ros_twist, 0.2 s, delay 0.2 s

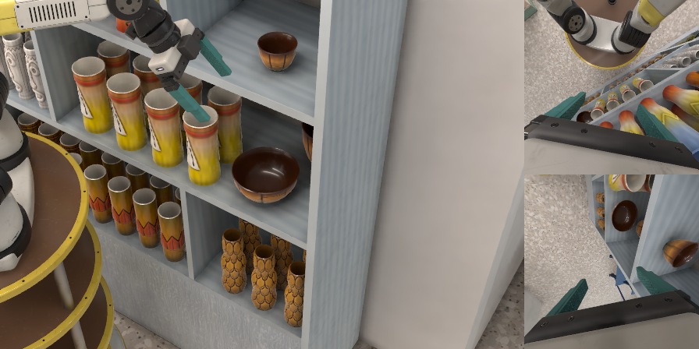R 581 -187 1295, 53 -9 -84, 50 83 22, 106. L 339 108 1380, 0 0 -100, 0 100 0, 110. Camera 432 -1378 2254, 14 70 -70, 98 -20 0

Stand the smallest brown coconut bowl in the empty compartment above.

finished: true
